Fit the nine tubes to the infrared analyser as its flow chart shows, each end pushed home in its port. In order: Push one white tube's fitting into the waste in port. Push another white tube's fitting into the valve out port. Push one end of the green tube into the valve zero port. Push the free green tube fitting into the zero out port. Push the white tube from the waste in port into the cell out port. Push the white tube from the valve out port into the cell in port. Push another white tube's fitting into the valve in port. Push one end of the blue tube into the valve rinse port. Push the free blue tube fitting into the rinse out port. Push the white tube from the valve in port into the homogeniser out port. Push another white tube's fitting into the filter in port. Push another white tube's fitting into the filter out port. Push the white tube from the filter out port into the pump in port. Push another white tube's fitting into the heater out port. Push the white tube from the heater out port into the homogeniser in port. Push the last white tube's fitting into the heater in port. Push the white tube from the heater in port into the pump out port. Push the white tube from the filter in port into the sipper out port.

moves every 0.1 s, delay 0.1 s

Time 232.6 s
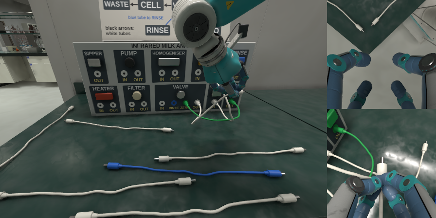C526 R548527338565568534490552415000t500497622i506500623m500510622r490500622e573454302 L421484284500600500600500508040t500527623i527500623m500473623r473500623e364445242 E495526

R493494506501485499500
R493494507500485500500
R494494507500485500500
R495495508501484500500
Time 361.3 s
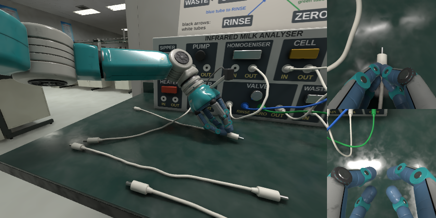C519 R618490284519582554549540423022t500482623i518500623m500518623r482500623e639451190 L540539328558571460502449414001t500504624i506500627m500490622r489500623e444497318 E519519

L490482491500497500500i474500483m500517489r518500489
L493480495500496500500t500485490i473500482m500518488r519500488
L495479498500494500500t500484490i472500481m500519487r520500487
L496480499500494500500t500484489i471500480m500520486r521500486
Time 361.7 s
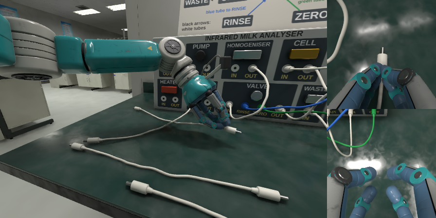C519 R618490284519582554549540423022t500482623i518500623m500518623r482500623e639451190 L536532325560571464507450414000t500504623i505500627m500490623r489500623e436494320 E519519

L497483499500495500500t500483488i470500478m500521485r522500485
L499485500500496500500t500482488i469500477m500523484r523500484
L499489500t500482487i468500476m500524483r524500483
L500493500500499500500t500481487i467500475r525500482
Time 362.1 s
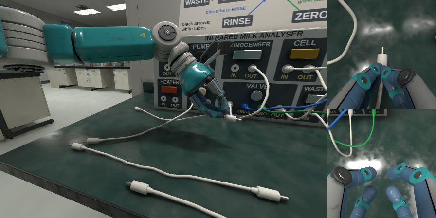C519 R618490284519582554549540423022t500482623i518500623m500518623r482500623e639451190 L535525325563571469514450415000t500503623i505500627m500490622r489500623e432490321 E519519

L500497499t500481486i466500473m500526481r526500481
Lt500480485i465500472m500526480r527500480
Lt500479485i464500471m500527479r528500479
Lt500479484i463500469m500528478r529500477
